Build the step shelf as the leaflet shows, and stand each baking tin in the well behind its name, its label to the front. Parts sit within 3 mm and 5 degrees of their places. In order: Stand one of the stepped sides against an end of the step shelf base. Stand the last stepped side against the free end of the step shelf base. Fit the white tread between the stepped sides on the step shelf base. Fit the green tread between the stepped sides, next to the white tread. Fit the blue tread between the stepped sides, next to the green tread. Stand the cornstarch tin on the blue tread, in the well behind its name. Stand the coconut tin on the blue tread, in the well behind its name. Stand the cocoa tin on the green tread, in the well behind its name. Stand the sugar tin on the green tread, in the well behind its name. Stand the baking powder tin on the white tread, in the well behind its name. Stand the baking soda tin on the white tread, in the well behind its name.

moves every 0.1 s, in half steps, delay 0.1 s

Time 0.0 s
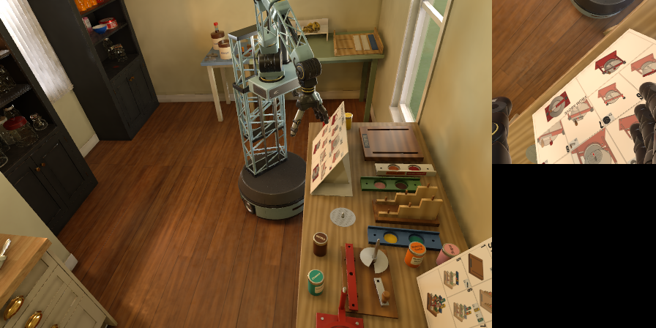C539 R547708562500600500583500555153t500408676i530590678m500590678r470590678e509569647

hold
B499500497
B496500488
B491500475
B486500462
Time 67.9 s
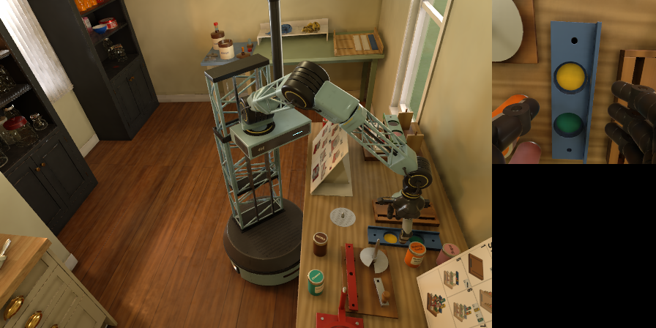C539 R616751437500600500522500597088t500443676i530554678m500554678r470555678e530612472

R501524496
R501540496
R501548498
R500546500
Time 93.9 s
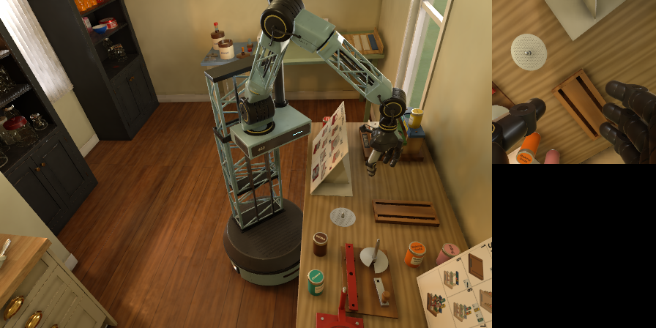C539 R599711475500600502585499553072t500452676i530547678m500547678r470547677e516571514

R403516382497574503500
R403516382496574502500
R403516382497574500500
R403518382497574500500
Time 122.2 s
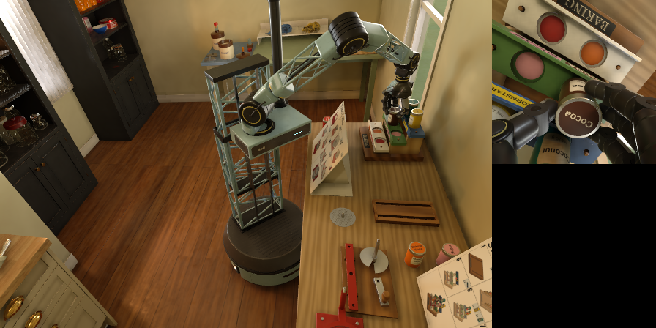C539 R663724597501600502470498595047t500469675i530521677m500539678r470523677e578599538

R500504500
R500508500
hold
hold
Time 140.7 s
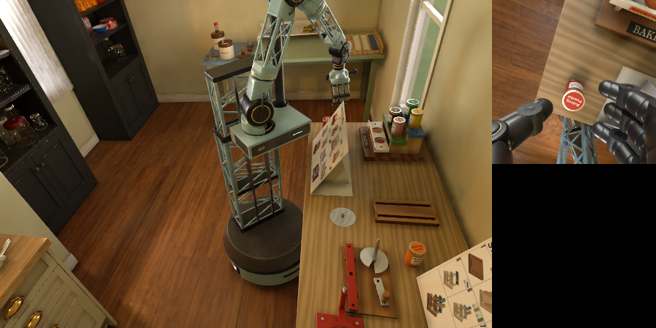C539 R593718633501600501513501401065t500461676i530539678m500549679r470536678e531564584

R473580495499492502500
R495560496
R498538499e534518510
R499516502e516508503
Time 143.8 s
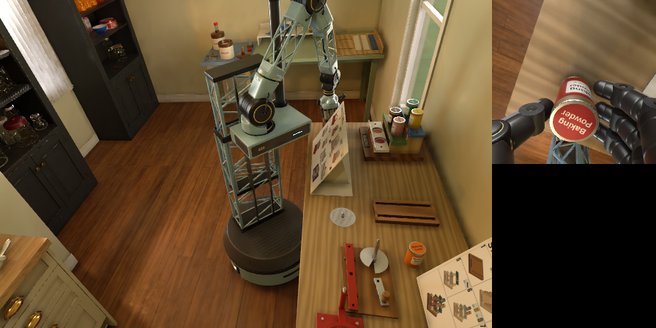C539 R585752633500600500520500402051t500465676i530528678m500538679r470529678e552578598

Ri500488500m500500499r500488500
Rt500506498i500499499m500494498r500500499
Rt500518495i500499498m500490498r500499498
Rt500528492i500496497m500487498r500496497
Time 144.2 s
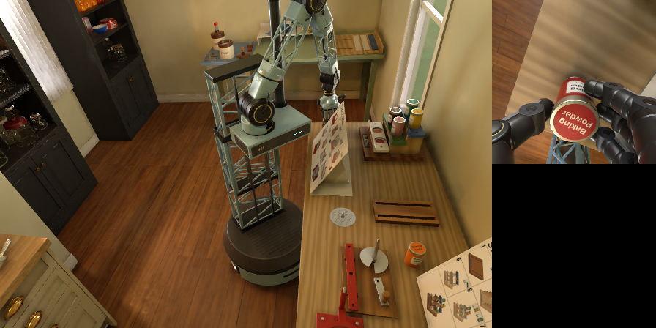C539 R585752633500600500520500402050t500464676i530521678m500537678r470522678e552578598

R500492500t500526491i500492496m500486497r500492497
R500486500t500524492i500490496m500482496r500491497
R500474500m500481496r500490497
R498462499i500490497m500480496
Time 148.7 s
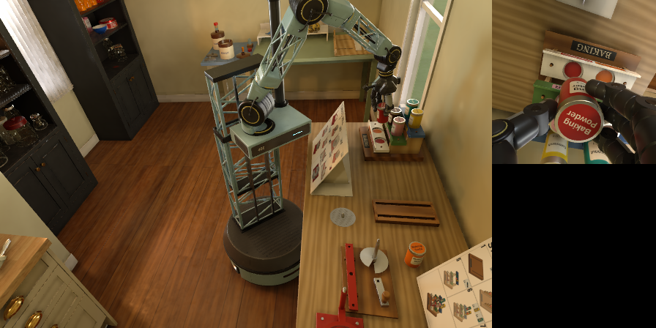C539 R641713578511599502487499599047t500469675i530522678m500539678r470523677e550575544

R500594500497480497500
R497566503498490499500
R497542500
R497520500
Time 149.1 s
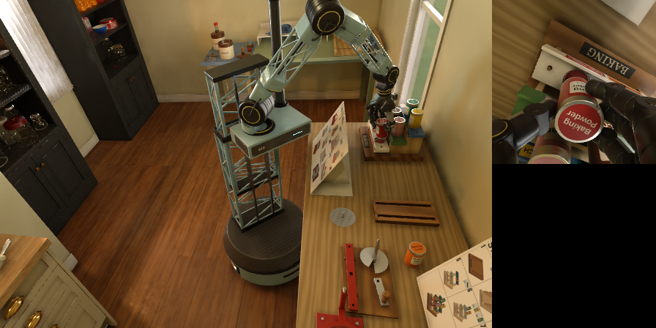C539 R642730577511599502474501597047t500469675i530522678m500539678r470523677e558580542

hold
hold
hold
R499500502
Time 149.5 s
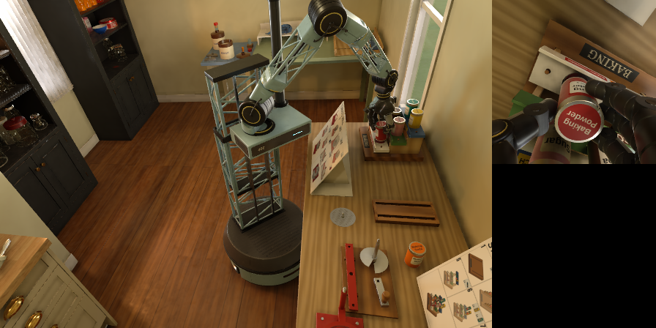C539 R641733577511599502474501597047t500469675i530522678m500539678r470523677e559581543

R499506502500498500500
R500512500500496497500
R500514500
R498510499500498500500
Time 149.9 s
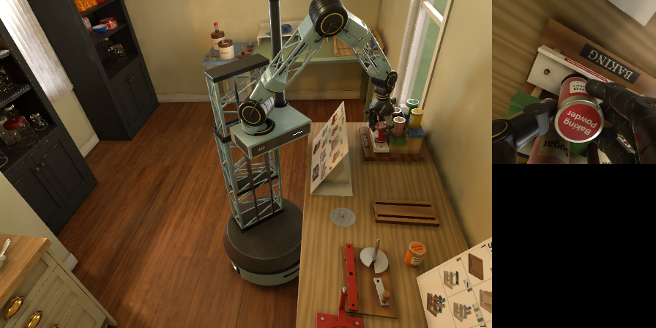C539 R641735577512599502472502596047t500469675i530522678m500539678r470523677e561582543

R496506499
R496504499
R497504500i500492497m500479494r500492498
R500502500502500504500
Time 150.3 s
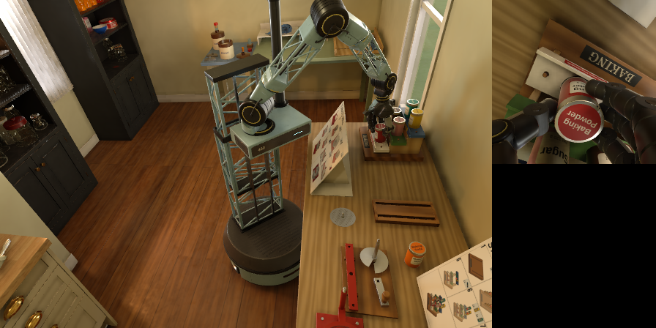C539 R641736577512599502472501596047t500469675i530522678m500539678r470523677e561583543

R506504500502500510500e518516491
R508506496501500514500
R508506499501500511500
R506506500501500508500
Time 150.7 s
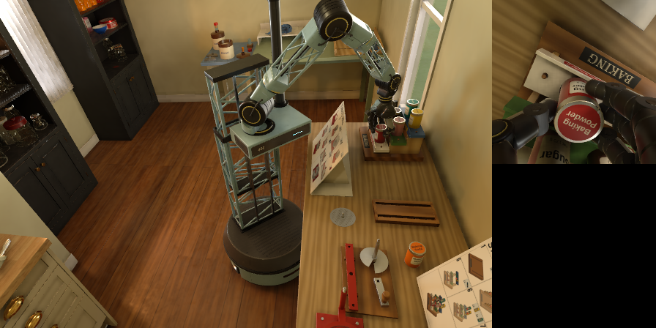C539 R642738577504600503472498596047t500469675i530522677m500539678r470523677e565586540

R500506500
R500506500
hold
hold
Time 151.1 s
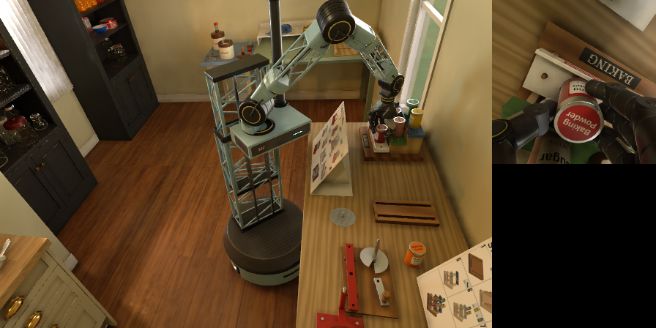C539 R642738577502600503472498596047t500469675i530522677m500539678r470523677e567588540

hold
Rt500489500i500508500m500512500r500508500
Rt500484500i500506499m500513501r500506499
Ri500506498m500514500r500506498
Ri500508499r500507499
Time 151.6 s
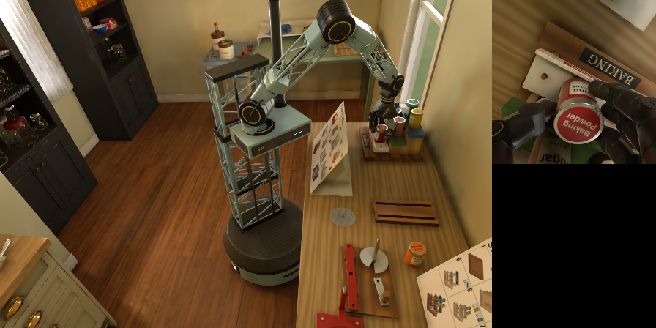C539 R642739577502600503472497596069t500458676i530527676m500550678r470528676e567588540

Rt500501500i500510501m500500499r500510501
R500500500t500506500i500508502m500496500r500510502
Ri500505502r500506502
hold
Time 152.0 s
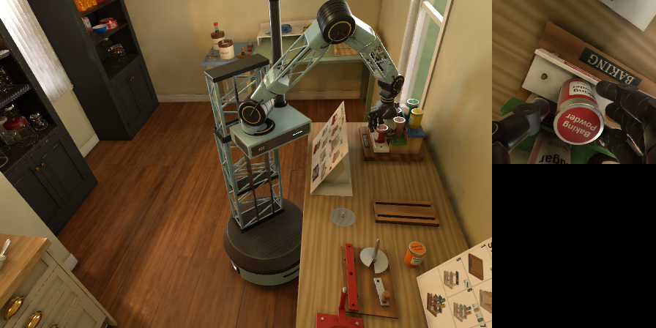C539 R642739577502600503472498596068t500459676i530536677m500549678r470538678e567588540

hold
hold
R498486499
R500468497
R498438496
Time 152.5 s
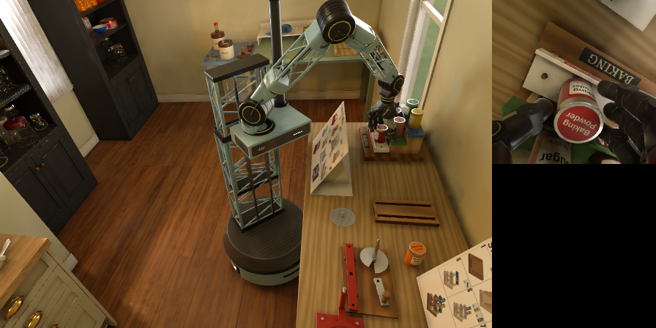C539 R642736577502600503472498596065t500461676i530537678m500548678r470539678e565586540

R497414495500502500500
R494388485502514501500
R490376468502528501500
R488396433500554503500
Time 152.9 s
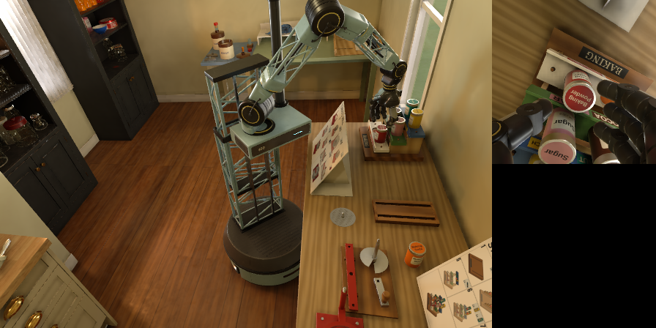C539 R642716574503600503481497598065t500461676i530537678m500548678r470539678e552577540

R485432399502576504500
R486474373503594505500
R485500359502600504500
R483516358500602506500
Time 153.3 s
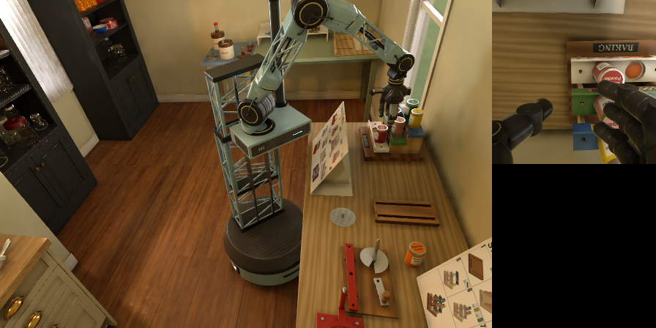C539 R639707554503600503532496595065t500461676i530537678m500548678r470539678e543572540

R485518359500600506500
R484520367500600503500
R483518371499600502500
R482520378499600502500
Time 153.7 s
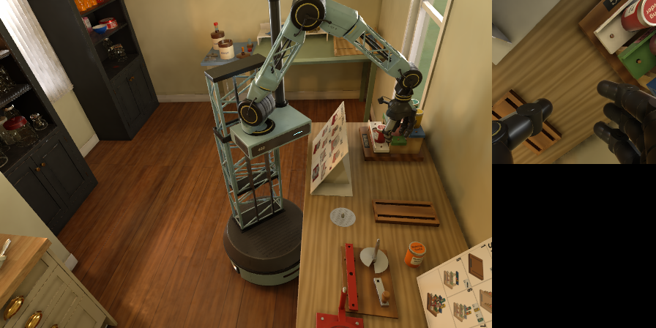C539 R635711523502600503590497543065t500461676i530537678m500548678r470539678e542573536

R483520377499600504500
R485522378500600503500
R488518378500600503500
R488518378499600502500
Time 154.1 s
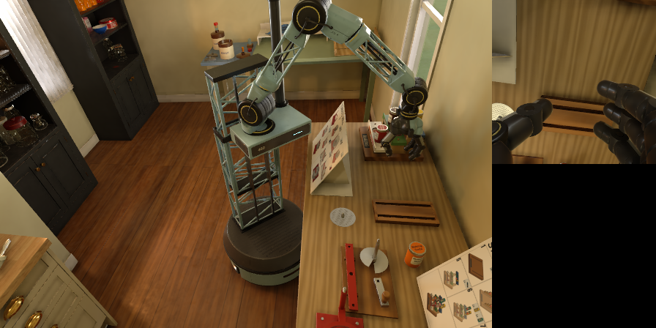C539 R632715498501600502596499473065t500461676i530537678m500548678r470539678e546576531

R489518376497600503500
R486520379499600502500
R482520381499600502500
R482520375499600502500
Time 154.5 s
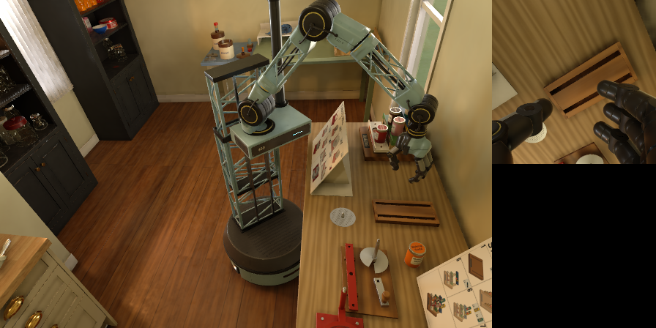C539 R629719473500600502555501417065t500461676i530537678m500548678r470539678e552582525

R484516372499600502500
R486518371499600502500
R484520372497600500500
R483520371497600500500
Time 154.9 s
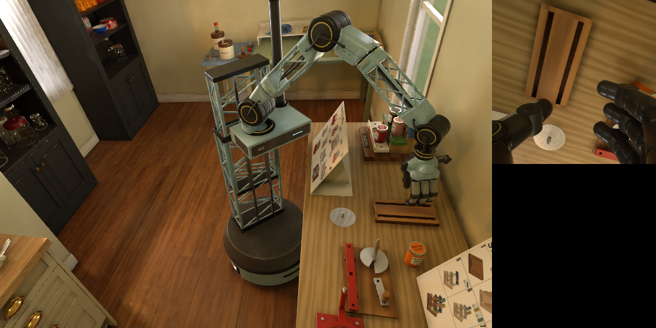C539 R625723447500600501487501401065t500461676i530537678m500548678r470539678e559591517

R484520367497600500500
R479520360499598502500
R477524363497592500500
R481538392497572500500
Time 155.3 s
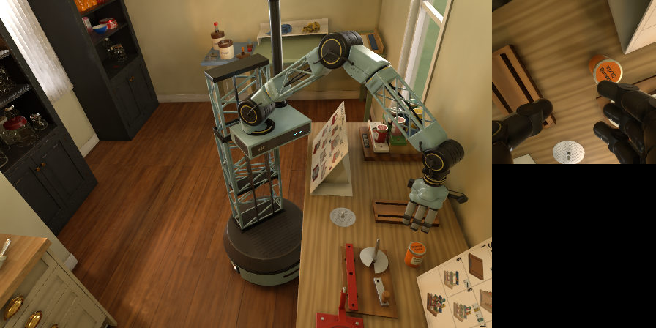C539 R621727420499600501427500431065t500461676i530537678m500548678r470539678e566606506

R488550430497548500500
R497550469498524499500
R499536492
R499518502
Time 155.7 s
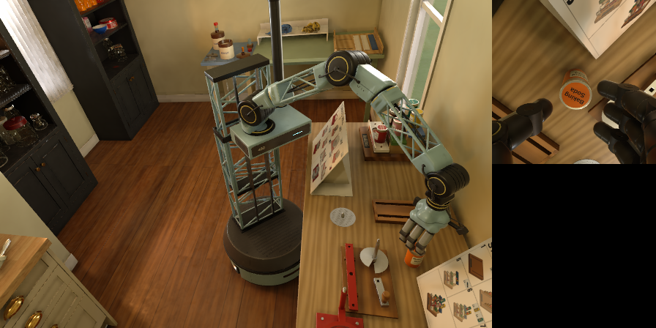C539 R620736410500600501413500450065t500461676i530537678m500548678r470539678e569615500

hold
hold
hold
hold
hold
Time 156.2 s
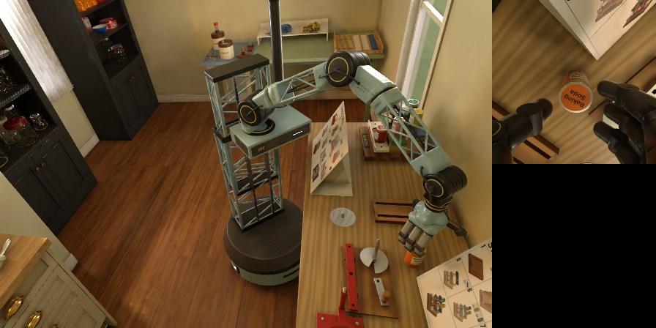C539 R619737411500600500414500450065t500461676i530537678m500548678r470539678e569615500

R497506500t500496500i500505500m500493500r500503500
R497510500t500492500i500508500m500496500r500506500
R497514500t500491500i500509500m500499500r500508500
R500518500
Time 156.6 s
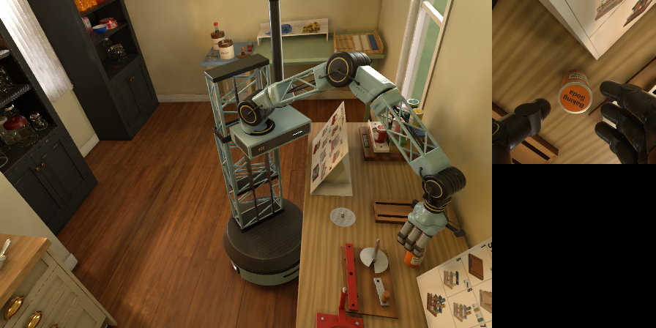C539 R619739411500600500414500449066t500455676i530543678m500545678r470543678e570615499

R500532500
R500546500500498500500
R499550502
R499544502
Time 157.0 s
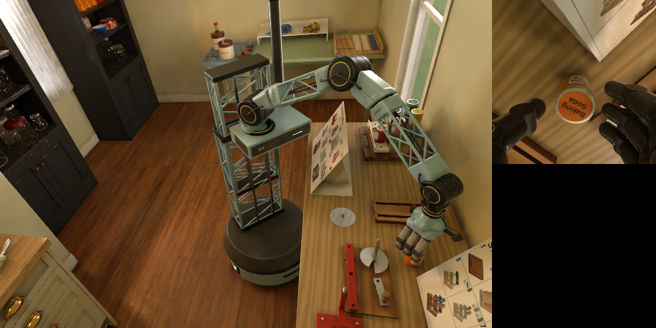C539 R619746411500600501414500449071t500452676i530546678m500546678r470546678e571618498

R499532502
R500524500
R500512500
hold
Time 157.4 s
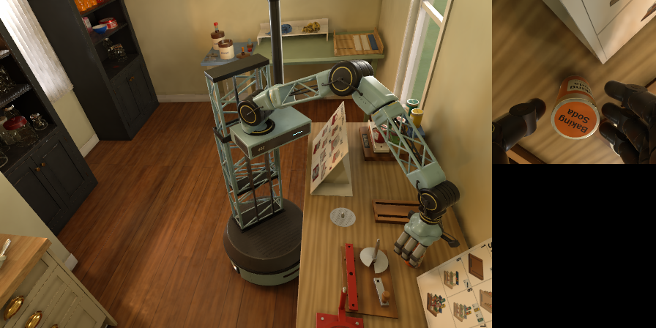C539 R619752411500600501414500449071t500452676i530546678m500546678r470546678e572622496

hold
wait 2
Rt500503500i500497500m500497500r500496500
R498498499t500507500i500493500m500493500r500493500
Rt500510500i500490500m500490500r500490500
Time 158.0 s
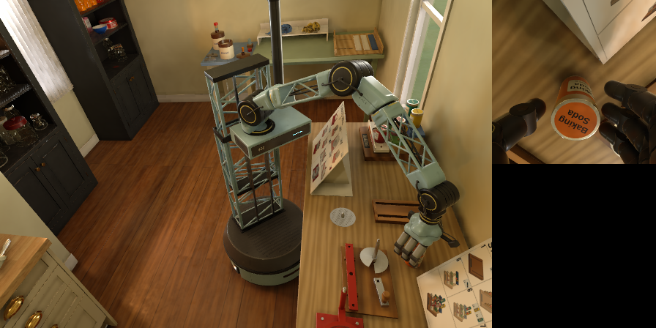C539 R619752411500600500414500449067t500454676i530544678m500544678r470544678e572622496

Rt500512500i500488500m500488500r500489500
Rt500512500i500488500m500488500r500488500
Rt500512500i500488500m500493500r500488500
Rt500499500i500489500m500501500r500488500
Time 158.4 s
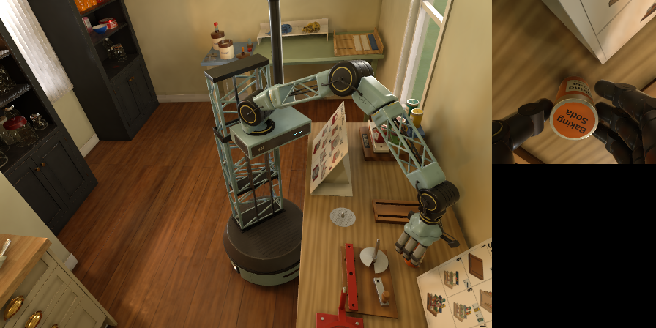C539 R619752411500600500414500449050t500463676i530532678m500536679r470532678e572622496

R500500500i500489500r500488500
Rt500502499i500501500m500497499r500500499
Rt500513497i500499499m500492498r500499498
Rt500522494i500496497m500488497r500496497
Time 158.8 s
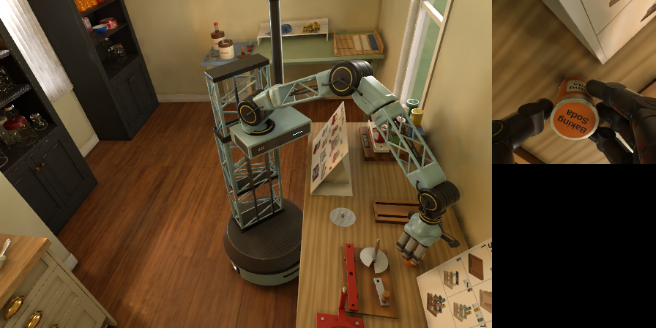C539 R619752411500600500414500449050t500463676i530524678m500537678r470524677e572622496

R500498500t500527492i500491497m500484497r500491497
R500494500t500524492m500482496e506500508
R499486502i500492498m500479496e505496509
R500474503i500491497m500478495r500492498e499488510
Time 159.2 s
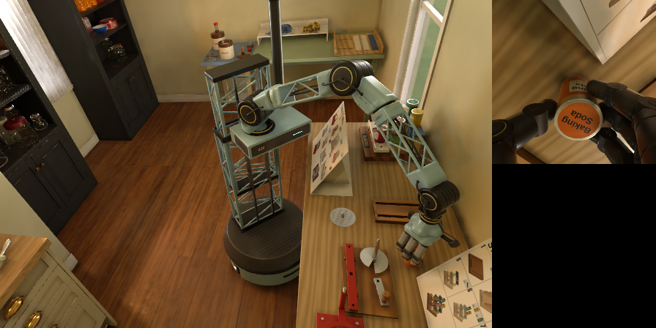C539 R619751411500600501414500449047t500468675i530523677m500539679r470522676e573622498

R502462501e494480510
R502444501e491474514
R502434501e488468514
R500436500e488470514
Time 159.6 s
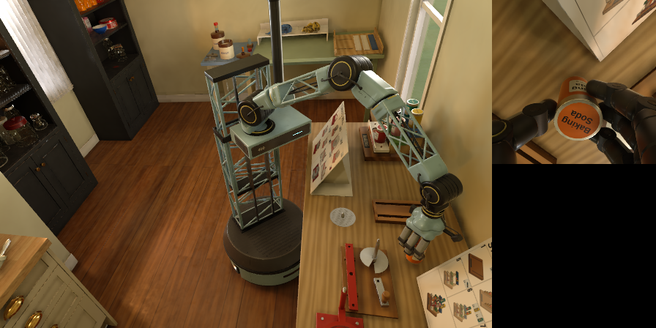C539 R619741411500600500414500449047t500468675i530523677m500539679r470522677e571617500

R497452500e491478511
R499474502e495490506
Re499496502
hold
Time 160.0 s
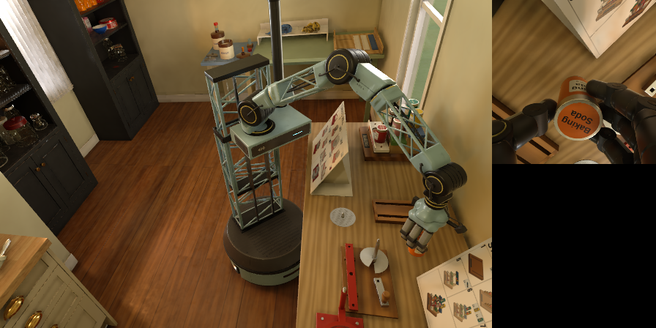C539 R619735411500600500414500449047t500468675i530523677m500539679r470522677e570614502

hold
hold
R500476500
R500454503499498502500
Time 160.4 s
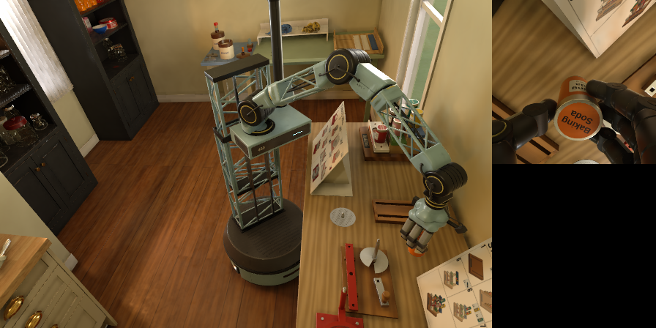C539 R619735411500600501414500449047t500468675i530523677m500539679r470522677e570614501

R497440526500486500500
R488446558500468500500
R482460597500446497500
R480472624500430497500
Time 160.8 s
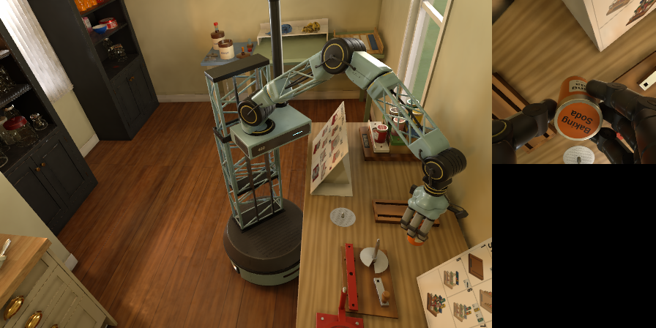C539 R618724418500600500423500437047t500468675i530523677m500539679r470522677e567606506

R484478638500420497500
R489480634500418500500
R493484630500418500500
R496488630500418500500
